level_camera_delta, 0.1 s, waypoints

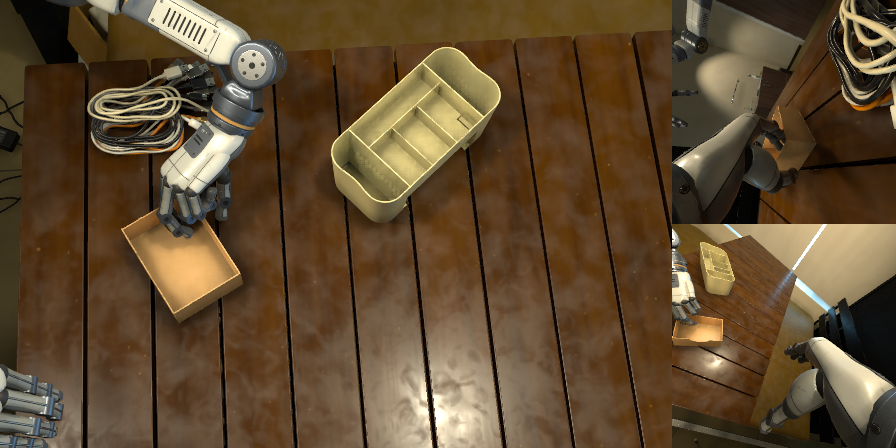R -304 963 151, 0 100 0, 100 0 -5, 96, tips 15 -12 123, 21 106 124, 4 106 125, -13 107 122, -28 104 102. L -142 1229 425, 11 82 -56, 88 18 44, 35, tips 15 -22 124, 23 -72 125, 6 -72 126, -10 -41 66, -21 -39 60. Camera 1266, 2 95 32, 100 -2 0

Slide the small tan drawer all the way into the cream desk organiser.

R500500500500501500500 L500499500500499500486t500492500i500506500m500509500r500500499l500500500
